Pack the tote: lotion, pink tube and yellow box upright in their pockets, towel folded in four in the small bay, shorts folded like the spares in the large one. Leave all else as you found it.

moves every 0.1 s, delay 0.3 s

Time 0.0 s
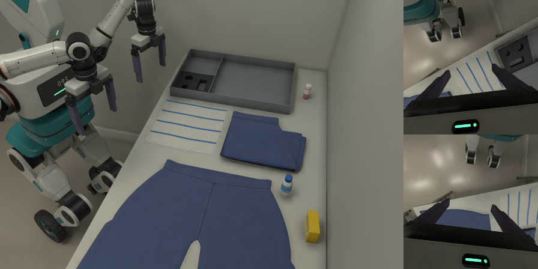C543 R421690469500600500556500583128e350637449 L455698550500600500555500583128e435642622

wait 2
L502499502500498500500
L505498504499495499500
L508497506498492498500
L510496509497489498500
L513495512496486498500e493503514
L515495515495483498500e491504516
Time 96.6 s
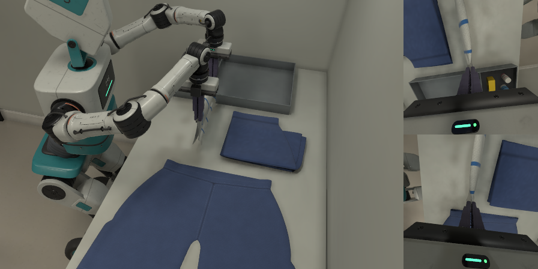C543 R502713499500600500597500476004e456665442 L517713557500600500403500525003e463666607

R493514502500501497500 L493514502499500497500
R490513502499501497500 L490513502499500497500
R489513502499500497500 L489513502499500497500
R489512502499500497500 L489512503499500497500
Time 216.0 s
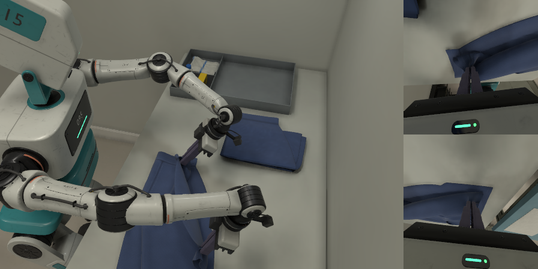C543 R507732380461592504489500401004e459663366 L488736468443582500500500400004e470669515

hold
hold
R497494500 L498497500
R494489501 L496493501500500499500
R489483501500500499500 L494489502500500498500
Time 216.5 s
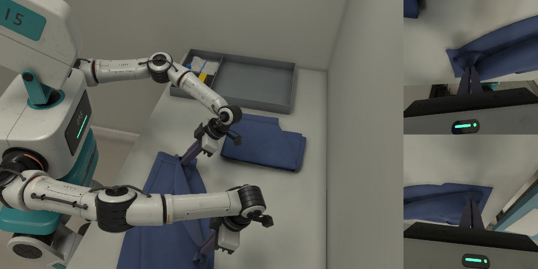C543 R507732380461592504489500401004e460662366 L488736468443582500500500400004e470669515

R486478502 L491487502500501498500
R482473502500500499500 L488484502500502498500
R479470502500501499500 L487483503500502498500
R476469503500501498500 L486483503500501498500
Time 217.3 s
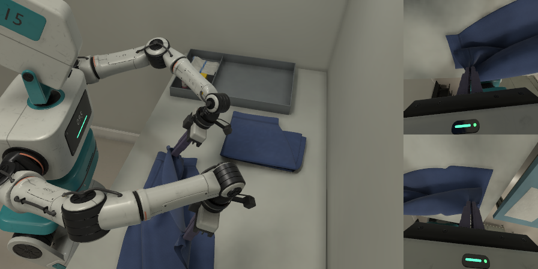C543 R495714382465594504488500401004e449649353 L480726470448585502497500400004e468660524

R472472504500501499500 L485486503500502498500
R470474504500502499500 L485487503500502498500
R470476504e479488487 L484488502500503498500
R469479504501501500500e479489488 L483490502500503498500
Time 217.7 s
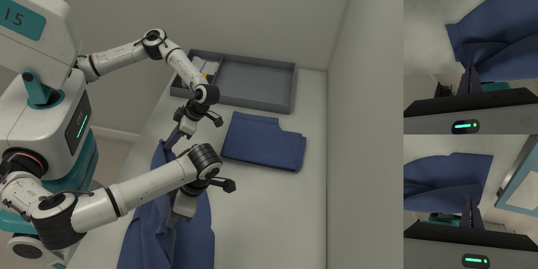C543 R483701383468595504487500401004e440643345 L474719471450587503493500400004e465655530

R468482504500501499500 L482491503500502498500
R468483505 L481491503500502498500
R467484505500501500500 L480492503500503498500
R465486505500501499500 L480493503500503498500
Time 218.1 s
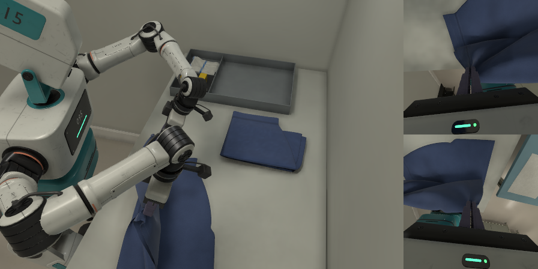C543 R469691385470595505484500401004e430638339 L467715472454589505489500401004e463650534

R464486505500501499500 L479493503499502497500
R464487506500501500500 L477493503499502497500
R464489506500501500500e480497492 L477494503500503498500
R468492505 L480496503500503498500
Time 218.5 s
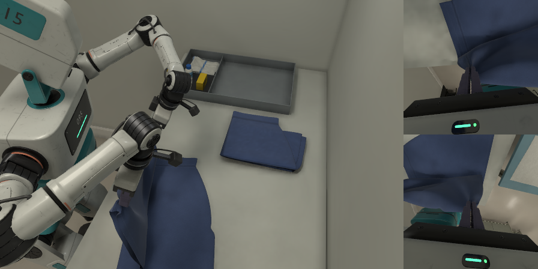C543 R454685388473596505483500401004e421636334 L458711473458590506486500401004e460647538

R473494504500501500500 L483497502500502498500
R480496503 L488498502500501499500
R487498502500500500500 L492499502
R493499501 L496500501
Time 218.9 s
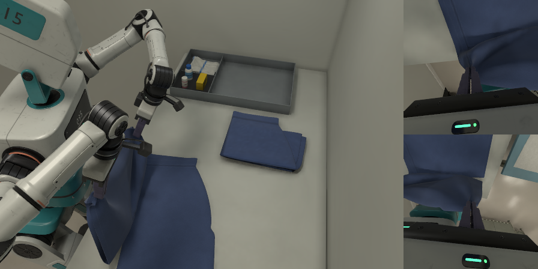C543 R440681390474596505482500402004e413635331 L449709475462592507482500402004e457643542

hold
hold
L500500500500501499500
hold
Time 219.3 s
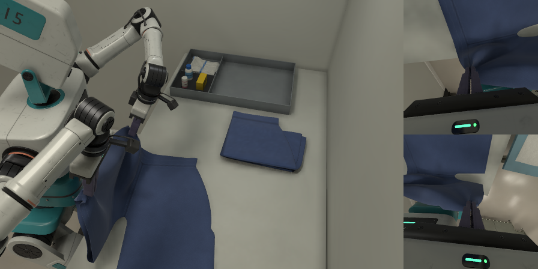C543 R435680391475597505481500402004e410636329 L446709475463592507482500402004e456643544

hold
hold
hold
hold
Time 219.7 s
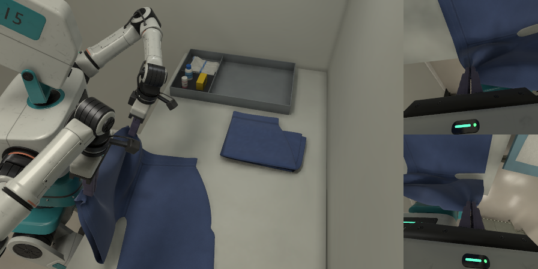C543 R435680391474597505481500402004e410636329 L446709475463593507481500402004e455642544

hold
hold
hold
hold
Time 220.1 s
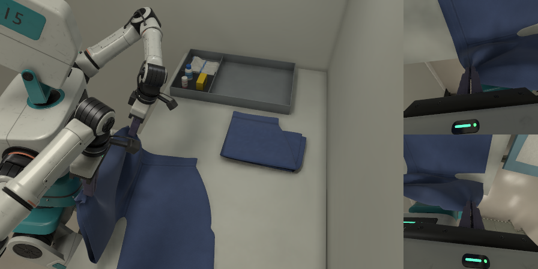C543 R435680391474597505481500402004e410636329 L446709475463593507481500402004e455642544

hold
hold
hold
hold
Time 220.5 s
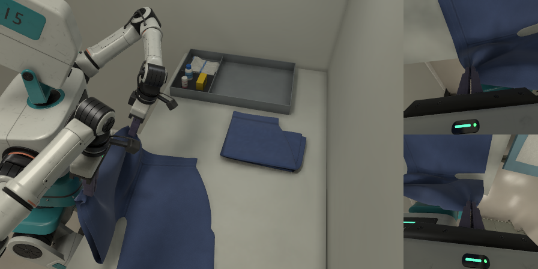C543 R435680391474597505481500402004e410636329 L446709475463593507481500402004e455642544

hold
hold
hold
hold
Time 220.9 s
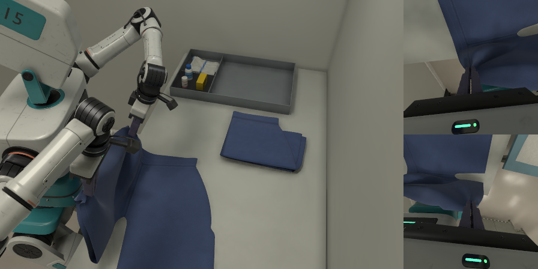C543 R435680391474597505481500402004e410636329 L446709475463593507481500402004e455642544

hold
hold
hold
hold
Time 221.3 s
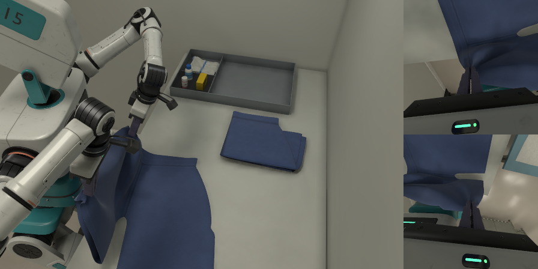C543 R435680391474597505481500402004e410636329 L446709475463593507481500402004e455642544

hold
R505500499 L503500500500499501500
R511501498 L507502499500499502500
R517503498500500501500 L512504498500499503500
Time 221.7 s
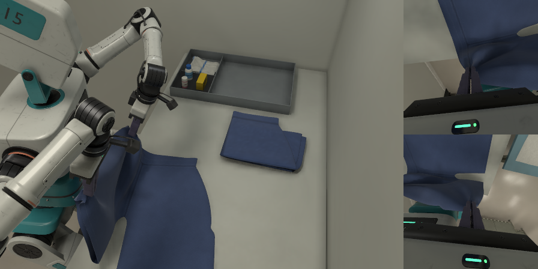C543 R435680391474597505481500402004e410636329 L446709475463593507481500402004e455642544

R521504497 L515504497501498504500
R526506496500500501500 L517506497501498504500
R528509496e512499506 L518508497500498504500
R527513496500500501500e512500506 L518511498500498504500
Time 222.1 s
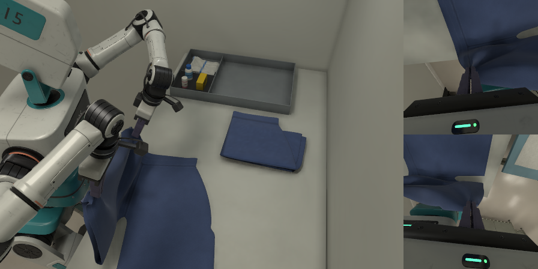C543 R440681390474596505481500402004e412636330 L449710475460591507483500402004e457644543

R526515496501500501500 L517512498501498503500
R525519495501500501500 L515513498501498502500e505505492
R523522495500499501500 L515514498500498502500
R522524496500499501500 L515515499500498502500
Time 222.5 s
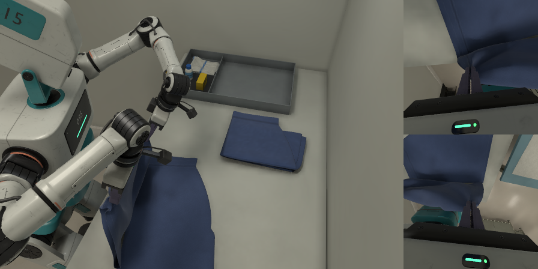C543 R452685388471596505481500402004e418636333 L457714473454588506486500401004e460648539

R522525496500499501500 L514516499500498502500
R522527496500499501500 L514516499500498502500
R522527496500499501500 L513516499500498502500
R522527496500499501500 L513516499500498502500
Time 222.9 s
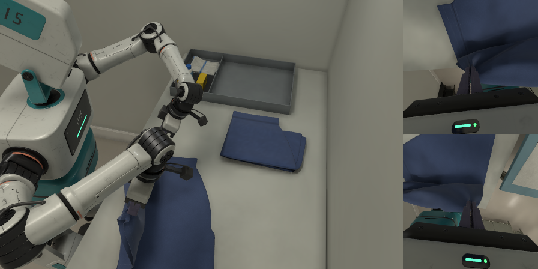C543 R462695386469595506482500402004e424639335 L464720473450586505489500401004e463652536

R522527496e515507508 L513515499501498502500
R522525497500499500500e515506509 L513513499500498502500
R523523497500499501500e516508510 L513512498500498502500
R523523497e517510511 L512512498500499502500
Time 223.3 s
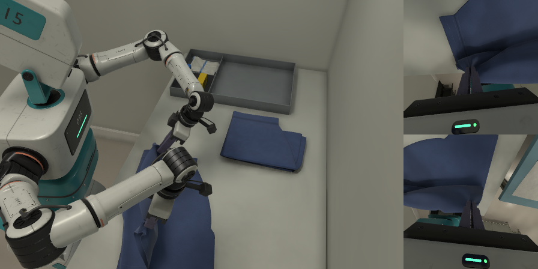C543 R472707384466594506484500401004e432643337 L469727472447585504492500400004e465657532

R524523497500499500500e516510512 L511511498500499502500
R524522497 L511510498500498502500
R524522498500499500500 L511510498
R524523498 L511510498500499502500
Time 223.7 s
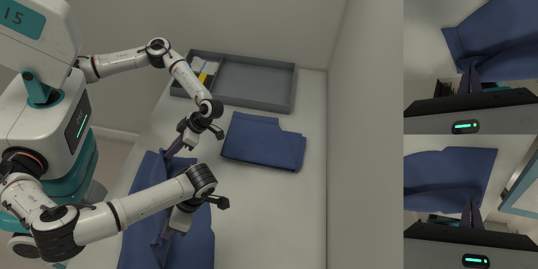C543 R482718383465593505485500401004e439647342 L475732471444582503494500400004e467662528

R524523498500499500500 L511510497500499502500
R524522498500499500500 L511510497500498502500
R524522498500499500500 L512510497500498502500
R525522499500499501500 L513511497500499502500
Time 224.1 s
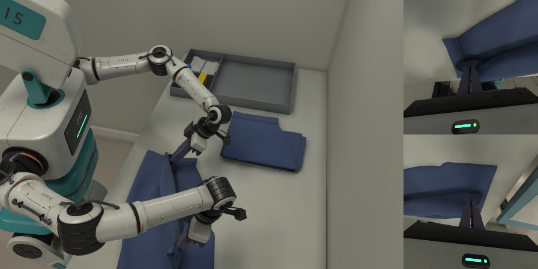C543 R492727381464593505486500401004e447653348 L480737470441581502496500400004e469667523

R524522499500499501500 L514512497501499502500
R521519499500499500500 L513511498501499502500
R518515498500498500500 L511509498500499502500
R513511499 L509507499500499501500
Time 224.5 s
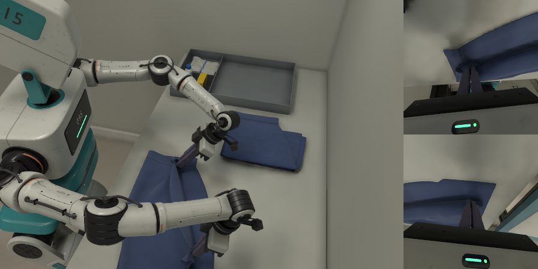C543 R503737381462592505488500401004e456661358 L485741469438578501498499400004e470672516

R509508500 L506505499
R505504499 L503502499
hold
hold
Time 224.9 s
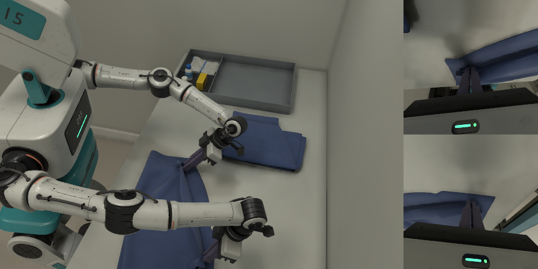C543 R510743380461592505489501401004e462670369 L490745468436577500500500400004e470678506

hold
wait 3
R500500500500500500512 L500500500500500501512
hold
hold
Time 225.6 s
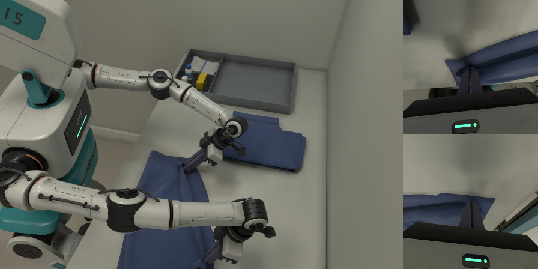C543 R510744380461592504490500401004e462671371 L490745468436577500500500400004e470679505

hold
hold
hold
hold
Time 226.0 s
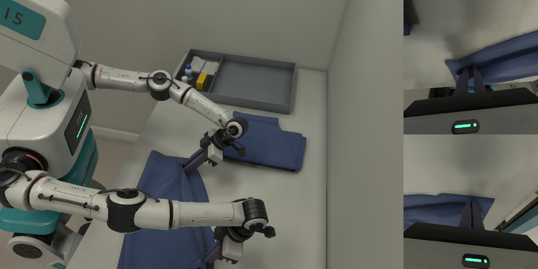C543 R510744380461592505489500401004e462671371 L490745468435576500500500400016e469679504

hold
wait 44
R503499500499500499500 L503500500500500498500
R506499499499500497500 L507499500500500496500
R510499499499500496500 L510498500500500494500
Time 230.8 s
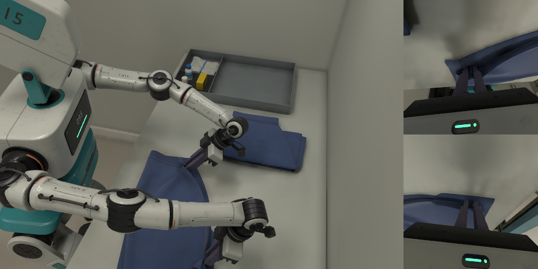C543 R510744380461592505490500401016e462671371 L490745468435576500500500400016e469679504

R512499498499500494503 L513498499500501493503
R515498499499500493500 L516497498500501492500
R517496498500500492510 L517495496500502490509
R518494498500501491500 L518493495500503490500
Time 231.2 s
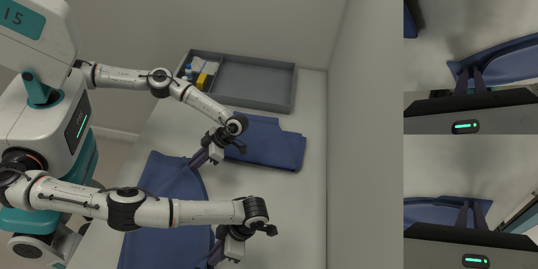C543 R514744380466594503489499401016e463671372 L493745468441580500500500400016e470678505

R517491498499501490517 L518490494500503490507
R514489499499501491500 L514488493499503490500
R510488500499501492507 L511486494499503490508
R508486501499501493500 L508485494499502491500
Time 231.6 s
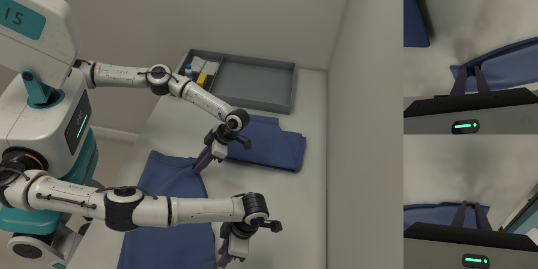C543 R521742379478597502489500401033e462668370 L501742466452588502496500400032e469674504

R506484501499501493508 L507484493500502491508
R505483502500501493500 L506482493500501492500
R504482501500501494506 L504480493499501492505
R503483502500500495500 L502481493499501493500
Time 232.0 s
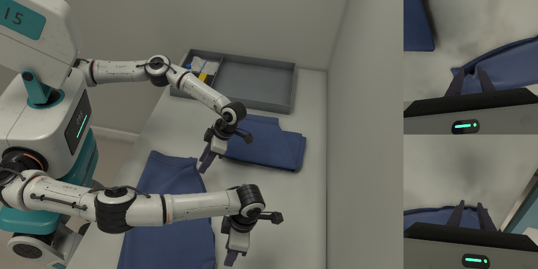C543 R525736379489599501487499401047e459662365 L505736463466594503492500400048e469666506

R501485502500500496500e495485496 L501484495499501495503
R501489501e496489499 L500488496499501497500
R501492501499500499500e498496500 L500492497500500498500
Re499499500 L500496498
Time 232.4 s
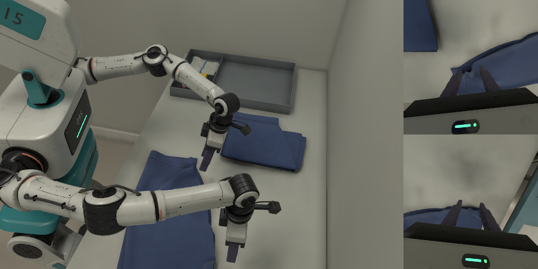C543 R527728379498600500486500401054e456656361 L507728460477597502490500400056e468659510

R500499500500500500503 L500499499500500499500
hold
hold
hold
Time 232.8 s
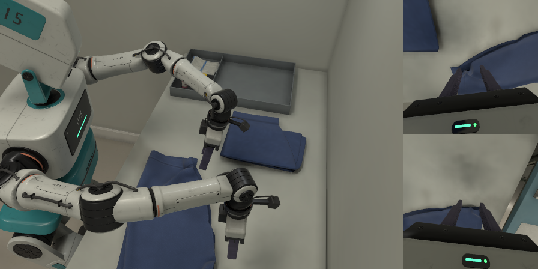C543 R527726380500600499486499401054e455653360 L507725459479598502490500401056e467656510

hold
hold
R499500501500497500500 L498500499
R498500502500494500500 L496500497
R497500504501489501500 L493500495500501500500
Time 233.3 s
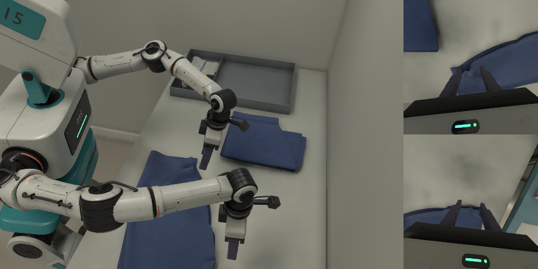C543 R527725380500600500486500401057e455653360 L507725459480598502490500401056e467655511

R496500505501485502503 L491500494500501500503
R496500506501483502500 L491500493
R496500507501482502500 L490500493
R496500507501482503500 L490500492500500499500
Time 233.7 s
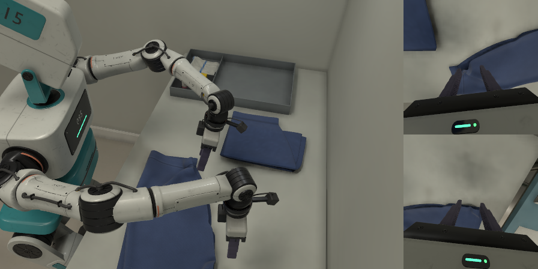C543 R526726381499600500499500400057e455653360 L504725457480598502489500401056e467655511

R496500506501482503505 L490500492
R495500507501482502500 L490500493e498494500
R495501506501482502500 L490500493499501500500
R495500506502482502500 L490500492499501499500
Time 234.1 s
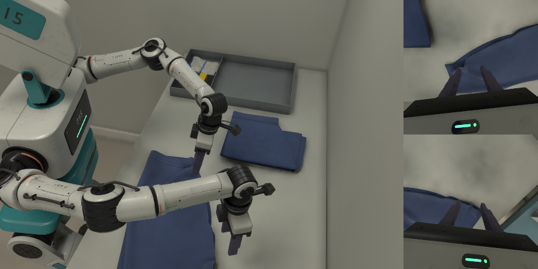C543 R524725384495600501526502403062e456654361 L500725454481598502489500401059e467654511

R496500507502482503500 L490500492500500499504
R495500506502482503500 L490500492
R496501507502482502504 L490500492500501500500
R496500506503482502500 L490500492
